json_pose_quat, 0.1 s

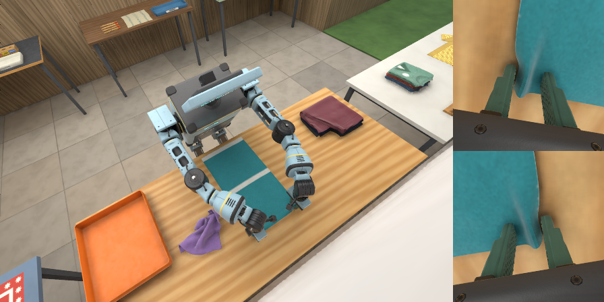R 686 -128 815, -1 0 -100, 100 0 -1, 29. L 684 127 815, -2 0 -100, -100 0 2, 29. Base. Camera 866 -296 1874, -52 24 -82, 52 85 -8
{"right": {"position": [0.686, -0.128, 0.815], "rotation": [0.004, -0.706, -0.708, 0.004], "gripper": 0.029}, "left": {"position": [0.684, 0.127, 0.815], "rotation": [0.006, 0.706, -0.708, -0.007], "gripper": 0.029}, "base": [0.000, 0.000, 0.000]}

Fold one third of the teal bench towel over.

{"right": {"position": [0.685, -0.129, 0.812], "gripper": 0.025}, "left": {"position": [0.683, 0.127, 0.811], "rotation": [0.003, 0.709, -0.706, -0.004], "gripper": 0.024}}
